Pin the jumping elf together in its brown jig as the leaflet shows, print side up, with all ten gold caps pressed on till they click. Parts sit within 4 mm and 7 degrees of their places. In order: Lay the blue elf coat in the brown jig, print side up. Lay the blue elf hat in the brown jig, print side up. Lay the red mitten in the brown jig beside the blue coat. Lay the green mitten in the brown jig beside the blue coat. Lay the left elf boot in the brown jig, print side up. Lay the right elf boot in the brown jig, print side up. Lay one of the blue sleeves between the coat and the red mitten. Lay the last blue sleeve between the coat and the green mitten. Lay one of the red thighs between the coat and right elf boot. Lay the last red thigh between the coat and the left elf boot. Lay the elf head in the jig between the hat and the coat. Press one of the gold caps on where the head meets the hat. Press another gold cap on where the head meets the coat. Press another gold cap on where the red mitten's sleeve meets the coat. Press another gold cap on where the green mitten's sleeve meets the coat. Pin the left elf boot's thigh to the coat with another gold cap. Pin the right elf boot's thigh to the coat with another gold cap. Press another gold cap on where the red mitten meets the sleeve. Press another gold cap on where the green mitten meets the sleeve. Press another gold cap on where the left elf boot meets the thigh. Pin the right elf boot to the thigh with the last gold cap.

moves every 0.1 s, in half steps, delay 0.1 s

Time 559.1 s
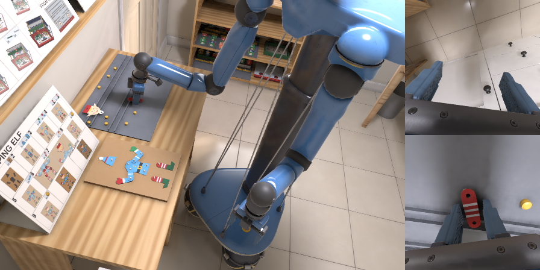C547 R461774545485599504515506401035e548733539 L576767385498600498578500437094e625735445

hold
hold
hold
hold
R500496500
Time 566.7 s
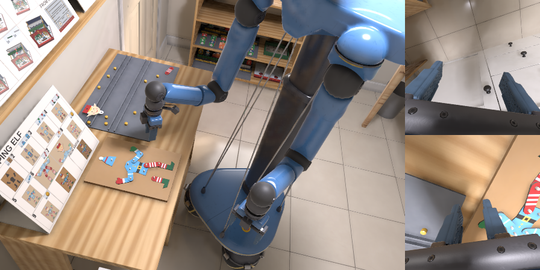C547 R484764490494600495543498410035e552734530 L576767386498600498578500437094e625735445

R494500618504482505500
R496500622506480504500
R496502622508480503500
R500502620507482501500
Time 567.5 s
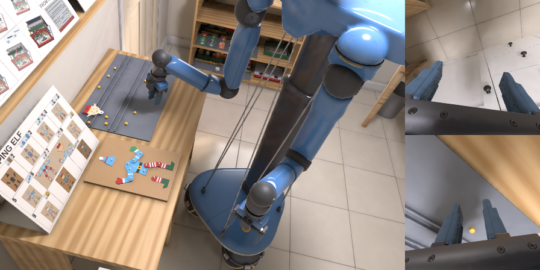C547 R484764542491600499567506426035e564735539 L576767385498600498578500437094e625735445

R509502622509482500500
R515502620508482499500
R518500617507482497500
R521500615507482495500
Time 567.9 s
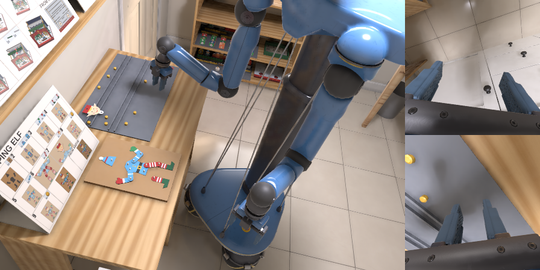C547 R487764568491600502577508437035e562735540 L576767385498600498578500437094e625735445

R524498616507480497500
R525500618506480498500
R523504614505482496500
R524510601501484493500
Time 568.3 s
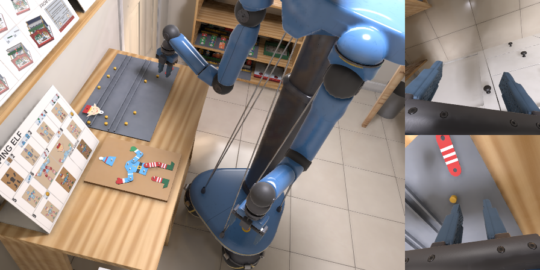C547 R493765594493600504586508449035e556734546 L576767385498600498577500437094e625735445

R521512583499486492500
R517514558498490490500
R512518538497494493500
R508518523498496494500
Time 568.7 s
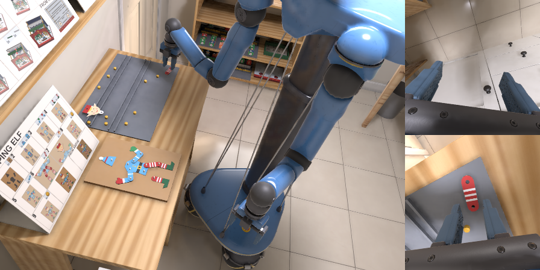C547 R496768607499600501590502456035e552733553 L576767386498600498578500437094e625735445

R503514512
R500508504
R501502502500500500500
hold
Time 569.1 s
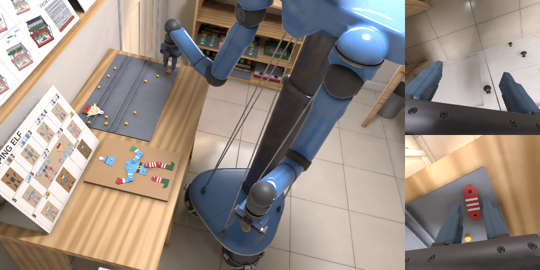C547 R497770609500600500590500457035e551733554 L576767385498600498578500437094e625735445

hold
R498508501
R497518499
R499522498
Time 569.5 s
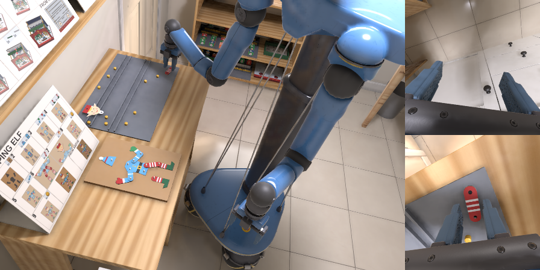C547 R497772609500600500590500457035e551733554 L576767385498600498577500437094e625735445

R502520499
R502514499
R500508500
hold
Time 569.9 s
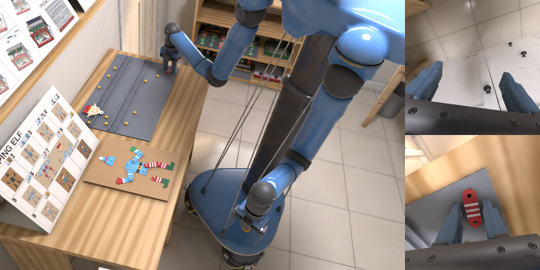C547 R497776609500600500590500457035e552733553 L576767385498600498578500437094e625735445

hold
hold
R500500500500500500475
hold
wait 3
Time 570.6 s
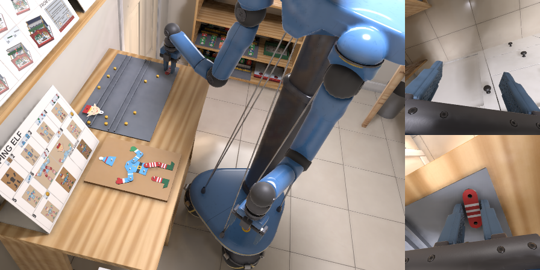C547 R497776609500600500590500457021e552733553 L576767385498600498578500437094e625735445

hold
R500496500
R500492500
R500486500
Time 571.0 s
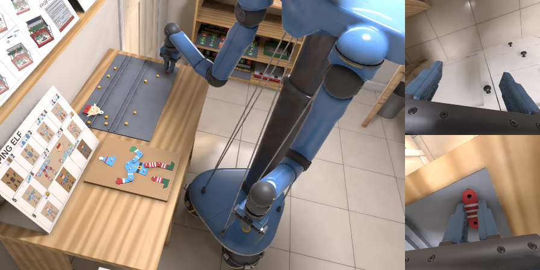C547 R497775609500600500590500457021e552733553 L576767385498600498578500437094e625735445

R500478500
R502472499
R500468500
R501474502
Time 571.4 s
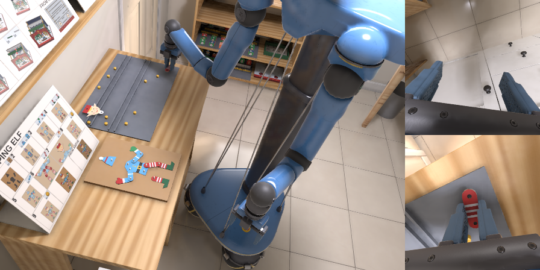C547 R497769609500600500590500457021e551732554 L576767385498600498578500437094e625735445

hold
R500498500
hold
hold
R494490487504496505500
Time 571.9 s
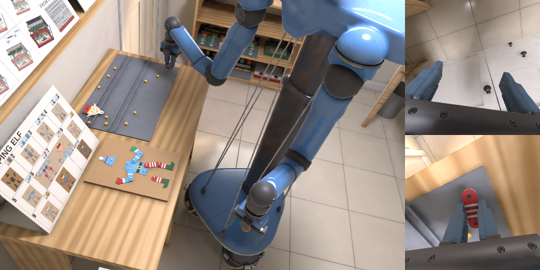C547 R497768609500600500590500457021e550732554 L576767385498600498578500437094e625735445

R486482469508492508500
R480482448508486508500
R476488430505482507500
R474492409502476506500
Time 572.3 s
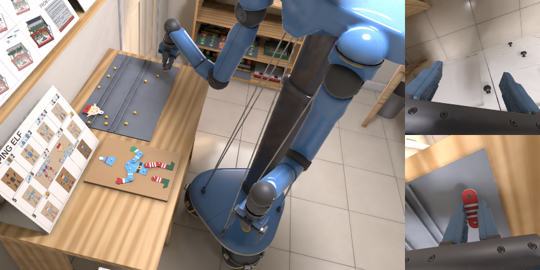C547 R493764598494600505594507466021e554734548 L576767385498600498578500437094e625735445

R471496393499474503500
R472498386498472501500
R475500382498472501500
R478502383498472501500
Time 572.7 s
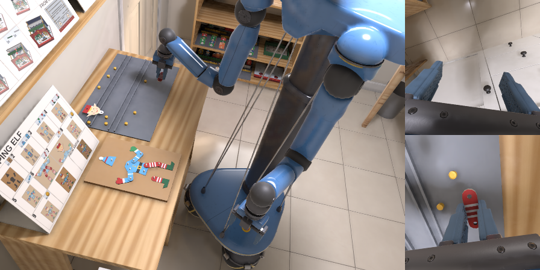C547 R487764573492600504599508487021e560735541 L576767385498600498578500437094e625735445

R480502384496472502500
R482502383496472500500
R481502382497472499500
R484500383498472501500
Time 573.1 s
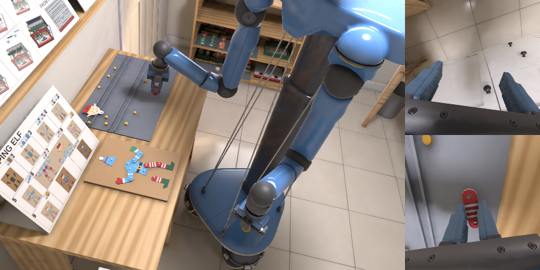C547 R483764547492600502599508508021e562735539 L576767385498600498578500437094e625735445

R487498384496472502500
R487498386496472500500
R487498386497472499500
R490498382497470499500
